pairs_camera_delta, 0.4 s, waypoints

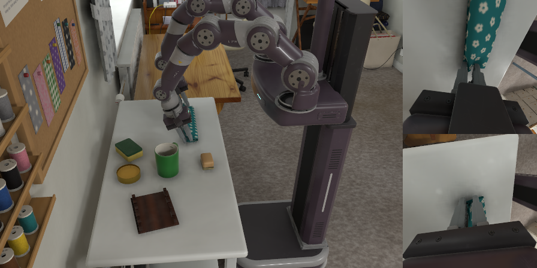R -73 -129 1649, 37 75 54, 92 -35 -15, 14. L -54 15 1435, 35 76 54, 93 -33 -15, 14. Base. Camera 833, -1 -83 -56

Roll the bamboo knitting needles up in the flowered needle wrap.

R: position x=-1 y=-21 z=+10 rotation rx=-0.5 ry=-0.5 rz=+0.8 | L: position x=+3 y=+2 z=-22 rotation rx=-0.1 ry=-0.6 rz=+0.8 | base forward=+0 left=+0 turn_left=+0.0
